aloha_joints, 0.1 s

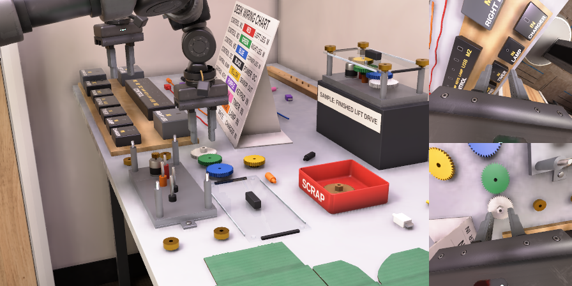R joints 101 2 -114 78 -69 15 -105, 567 -51 845, 0 0 -100, -100 -3 0, 30. L joints 119 29 -111 125 -70 17 -66, 433 192 954, 0 0 -100, -94 -33 0, 35. Torso joints 657. Base. Camera 251 -1207 1272, 27 90 -35, 95 -30 -3
[2.083, 0.502, -1.935, 2.190, -1.223, 0.301, -1.149, 0.32, 1.759, 0.036, -1.992, 1.360, -1.199, 0.266, -1.832, 0.27, 0.657, 0.000, 0.000, 0.000]

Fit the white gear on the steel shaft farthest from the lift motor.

[2.083, 0.502, -1.935, 2.190, -1.223, 0.301, -1.148, 0.32, 1.756, 0.035, -1.993, 1.359, -1.197, 0.263, -1.832, 0.30, 0.657, 0.000, 0.000, 0.000]
